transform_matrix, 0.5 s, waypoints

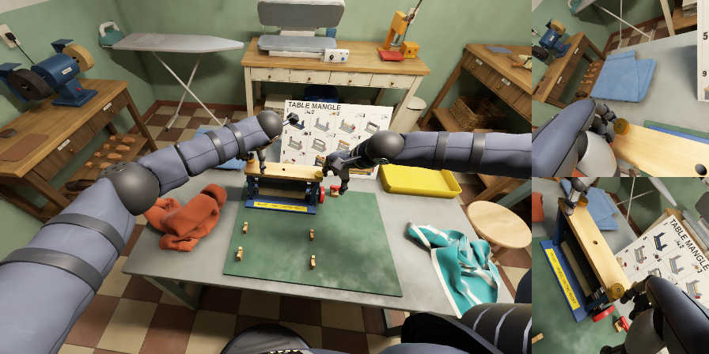R 502 -292 204, -9 -2 -100, 97 22 -9, 46, tips 15 4 124, 14 86 125, 6 44 74, -10 40 66, -21 40 59. L 622 -65 205, -8 -4 -100, -88 -47 9, 49, tips 15 -4 125, 13 -92 125, 6 -43 74, -10 -40 66, -21 -39 60. Base. Camera 128 -13 708, 64 -12 -76, -18 -98 0
right matrix: -0.219 0.972 -0.086 0.502 0.976 0.218 -0.024 -0.292 -0.005 -0.089 -0.996 0.204; gripper: 0.046; thumb: 0.015 0.004 0.124; index: 0.014 0.086 0.125; middle: 0.006 0.044 0.074; ring: -0.010 0.040 0.066; little: -0.021 0.040 0.059
left matrix: 0.468 -0.880 -0.076 0.622 -0.884 -0.467 -0.038 -0.065 -0.002 0.085 -0.996 0.205; gripper: 0.049; thumb: 0.015 -0.004 0.125; index: 0.013 -0.092 0.125; middle: 0.006 -0.043 0.074; ring: -0.010 -0.040 0.066; little: -0.021 -0.039 0.060
base: 0.000 0.000 0.000

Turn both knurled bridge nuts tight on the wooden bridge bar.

right matrix: -0.221 0.971 -0.088 0.489 0.975 0.219 -0.023 -0.272 -0.003 -0.091 -0.996 0.204; gripper: 0.047; index: 0.016 0.089 0.126
left matrix: 0.462 -0.884 -0.076 0.611 -0.887 -0.460 -0.041 -0.096 0.002 0.086 -0.996 0.205; gripper: 0.044; thumb: 0.015 -0.004 0.124; index: 0.016 -0.081 0.125
base: 0.000 0.000 -0.001
